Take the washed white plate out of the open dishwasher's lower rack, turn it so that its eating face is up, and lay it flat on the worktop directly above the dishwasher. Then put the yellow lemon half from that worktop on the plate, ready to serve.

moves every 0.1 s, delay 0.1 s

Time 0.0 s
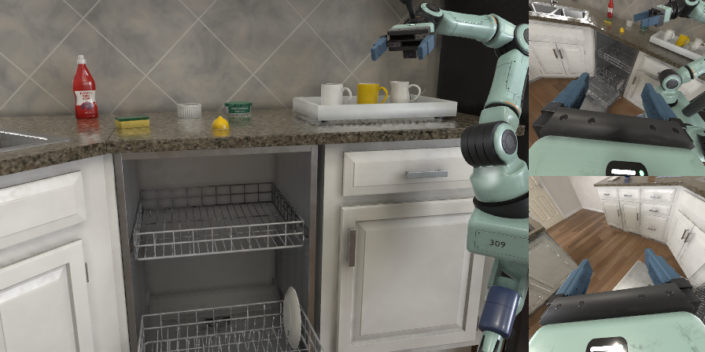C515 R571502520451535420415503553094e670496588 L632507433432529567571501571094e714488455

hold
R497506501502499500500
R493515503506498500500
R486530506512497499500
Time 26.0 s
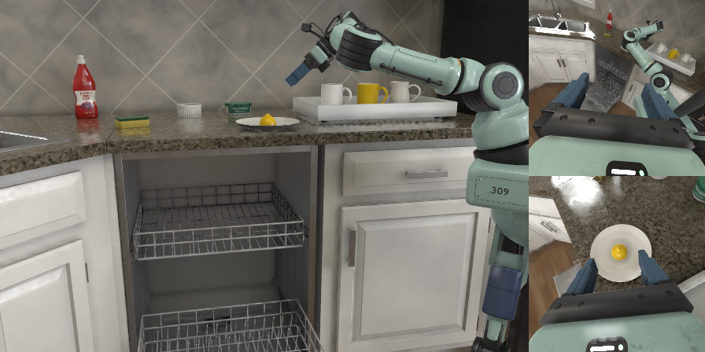C515 R516522615428568511515500599073e553499536 L632472433432529567571502571094e715448454

hold
hold
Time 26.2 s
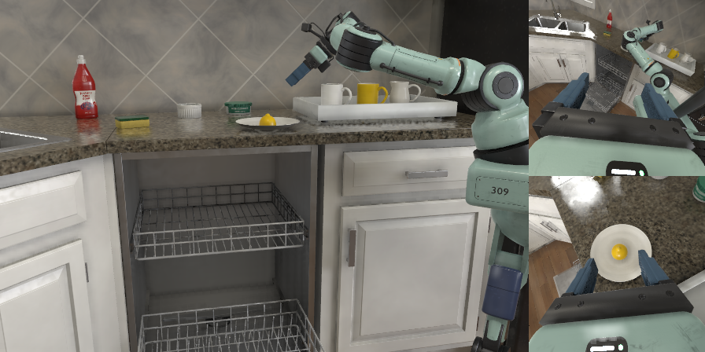C515 R516522615428568511515500599073e553499536 L632472433432529567571502571094e715448454

hold
hold
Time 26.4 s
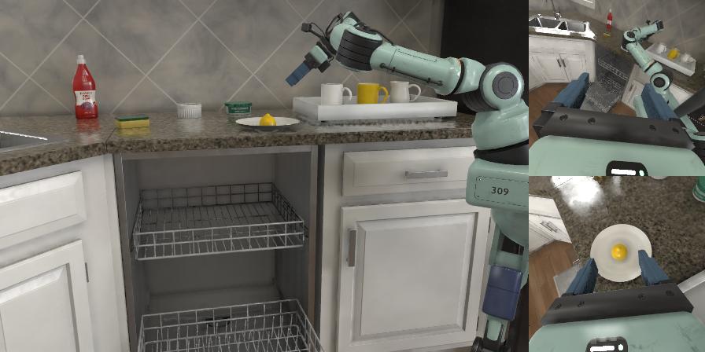C515 R516522615428568511515500599073e553499536 L632472433432529567571502571094e715448454

hold
hold
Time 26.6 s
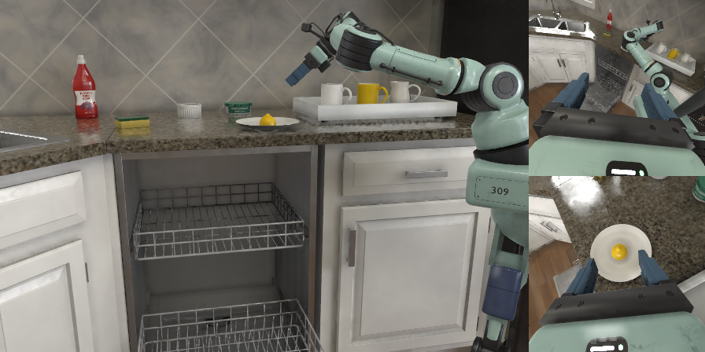C515 R516522615428568511515500599073e553499536 L632472433432529567571502571094e715448454

done
